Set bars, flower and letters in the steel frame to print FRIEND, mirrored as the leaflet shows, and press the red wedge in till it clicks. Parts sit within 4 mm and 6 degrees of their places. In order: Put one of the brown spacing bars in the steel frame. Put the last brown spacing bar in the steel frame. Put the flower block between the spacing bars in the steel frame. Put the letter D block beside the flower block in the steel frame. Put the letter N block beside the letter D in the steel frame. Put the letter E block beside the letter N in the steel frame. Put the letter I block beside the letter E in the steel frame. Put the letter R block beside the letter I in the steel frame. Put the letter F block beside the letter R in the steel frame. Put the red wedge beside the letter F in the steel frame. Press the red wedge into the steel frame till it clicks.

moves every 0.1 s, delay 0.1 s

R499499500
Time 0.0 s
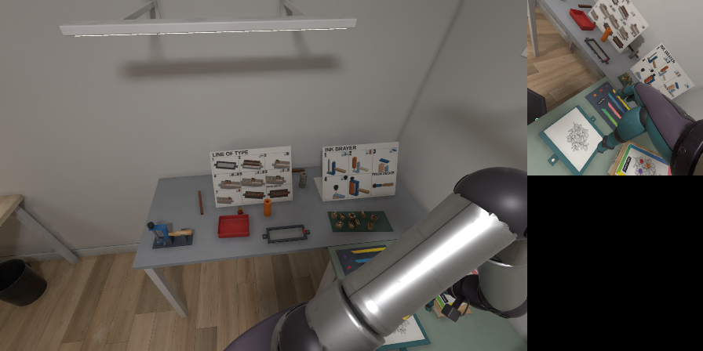C543 R613684322500600500456500590096t515488623i521606624m504606625r487607622l472604602e579560303

B503500498
B510501491
B521503482
B533504472
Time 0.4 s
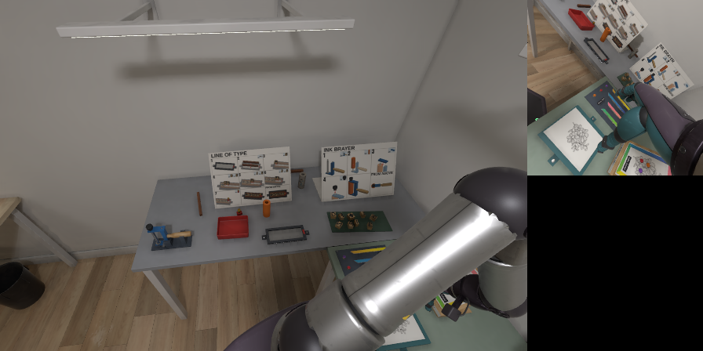C543 R612684322500600500456500590096t515488623i521606624m504606625r487607622l472604602e579560303

R497500502 B543505464
B551505457
B558505451
B565505446
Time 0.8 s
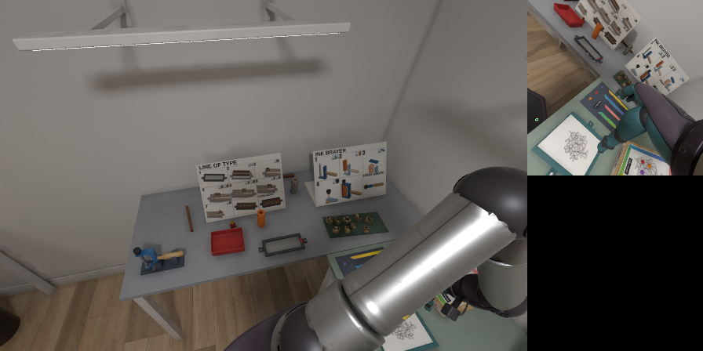C543 R612684322500600500456500590096t515488623i521606624m504606625r487607622l472604602e580560302

B569506442
B571506440
B572506439
B571505440
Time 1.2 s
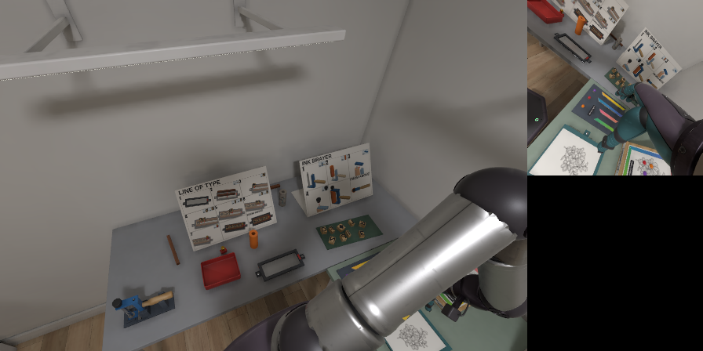C543 R613684322500600500456500590096t515488623i521606624m504606625r487607622l472604602e581560301

B568505443
B562505447
B556505452
B548505458
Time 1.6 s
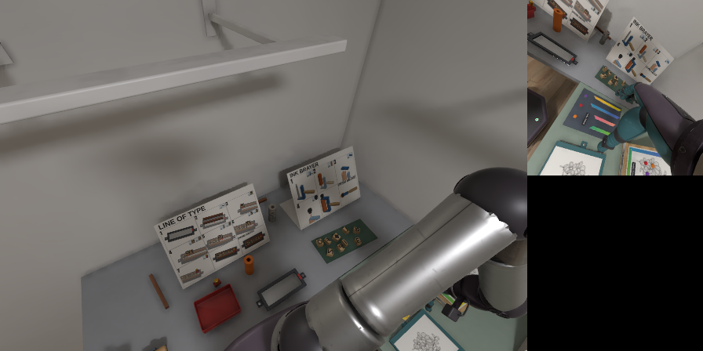C543 R613684321500600500456500590096t515488623i521606624m504606625r487607622l472604602e581560301

B540505466
B530504475
B519502484
hold
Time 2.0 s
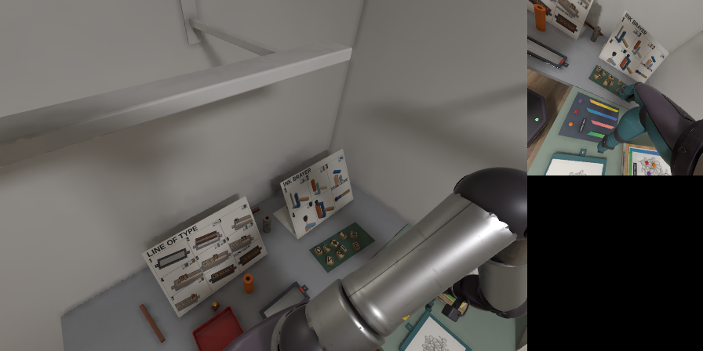C543 R613684321500600500456500590096t515488623i521606624m504606625r487607622l472604602e581560301

hold
hold
hold
hold
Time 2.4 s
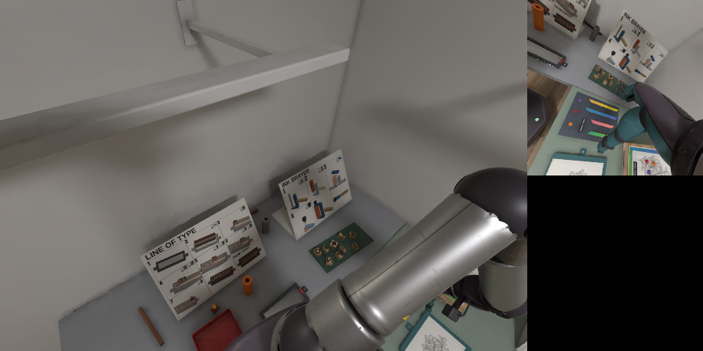C543 R613685322500600500456500590096t515488623i521606624m504606625r487607622l472604602e579560303

hold
hold
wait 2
Rr500499500
Ri501500500m501500500r500480501l501492504
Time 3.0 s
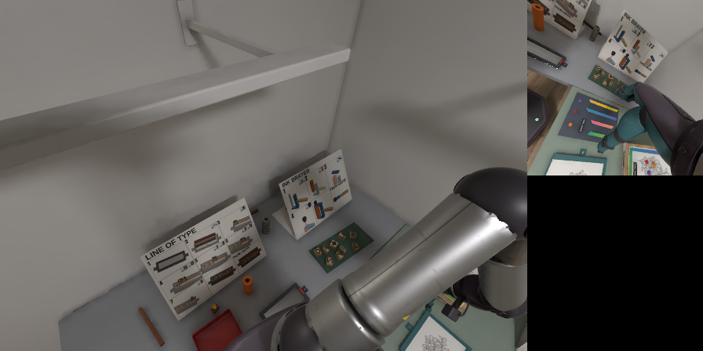C543 R613685322500600500456500590096t515488623i521606624m504606625r487607622l472604602e579560303

Ri502500500m502500500r501448487l503463506
Rr502437457l507439486
Ri502500500r502456447l506444457
Rr502484459l505472452
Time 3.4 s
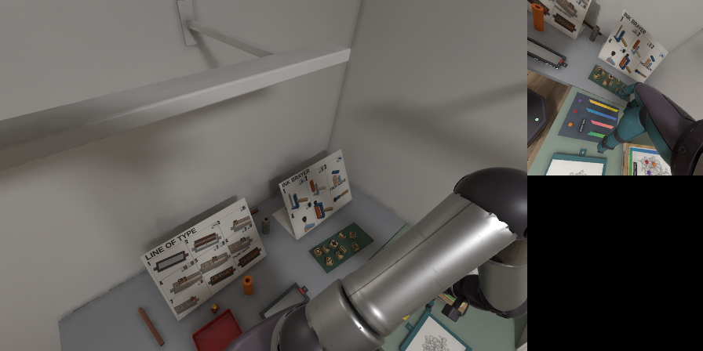C543 R613685322500600500456500590096t515488623i523605624m506606625r488556609l474567608e579560303

Rr501498486l501496470
Rr500500498l500501493
R497499501500501500500r500500498l500500498
R491497506499504500500r500501496
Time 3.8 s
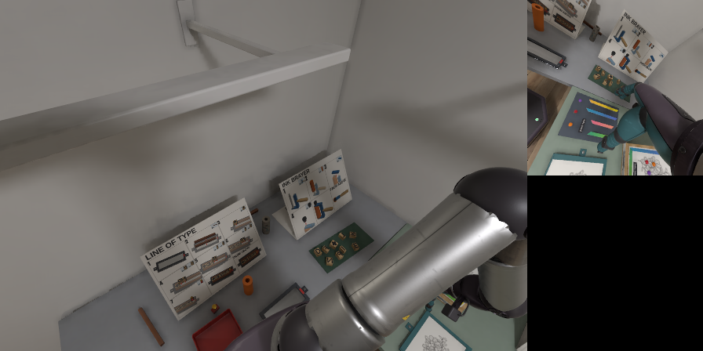C543 R613685322500600500456500590096t515488623i524605624m506606625r490540570l479539561e579560303

R482495512497508501500l500500498
R471492520496513502500
R462490526495517502500t500505501i500493501m500494500
R451488534495520501500t500512501i500485501m500488500
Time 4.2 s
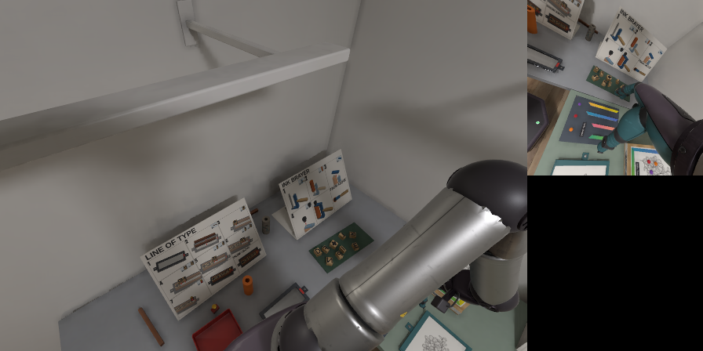C543 R608683325499600497463502593096t515488623i524605624m506606625r490540566l479539560e575557305

R442487539495522499500t500512501i500486501m500488500e452469506
R434487541495523498500t500513500i500489500m500488500e447468501
R429487540495523497500t500512500i500489500m500488500e445470497
R426487537495520497500t500513500i500489500m500488500
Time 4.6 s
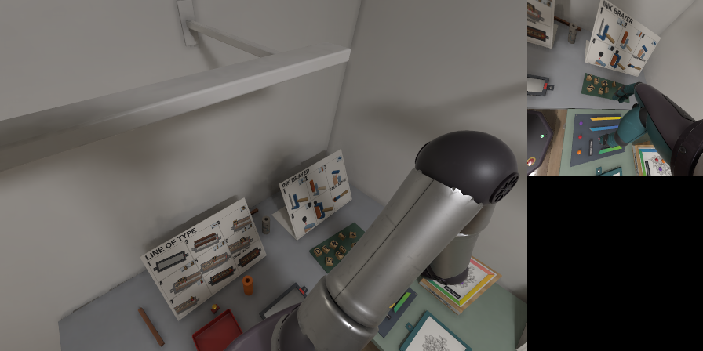C543 R587679339497600491491508599072t515503624i524589626m506591625r490540566l479539560e556545307

R424488534495518497500t500513500i500489500m500488500
R423489529495514497500t500512500i500494500m500488500
R422490524495512498500i500495500m500495500
R423491518496508499500t500502500i500496500m500495500
